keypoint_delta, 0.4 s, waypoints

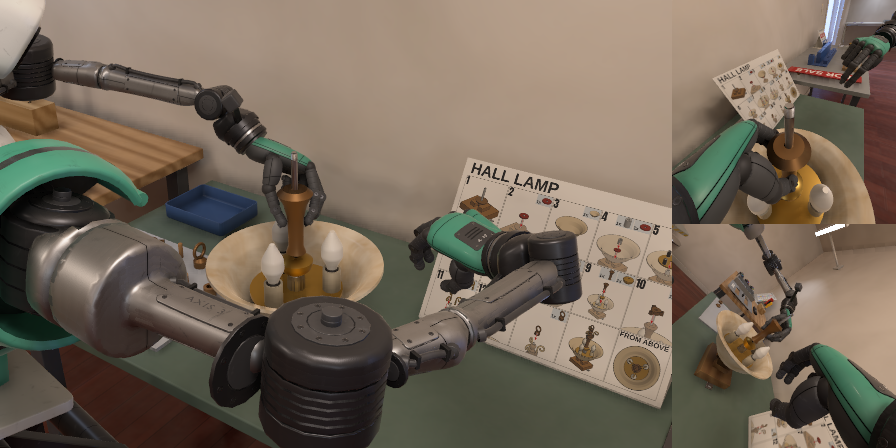R 138 513 826, -10 81 57, -62 -50 60, 28, tips 15 25 124, 24 68 125, 6 69 125, -10 40 66, -21 39 60. L -56 537 1020, 12 83 -55, -98 1 -19, 24, tips 14 -25 124, 23 -66 126, 6 -64 125, -10 -43 56, -22 -42 51. Base. Camera 1504, 1 47 88, 100 -1 0

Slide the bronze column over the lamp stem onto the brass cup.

R500499500503503497497499502t500500500i500500500m500500500r500500500l500500500 L499509501516500502487501497t501488497i499507498m500504498r500500500l501501501 B500500500
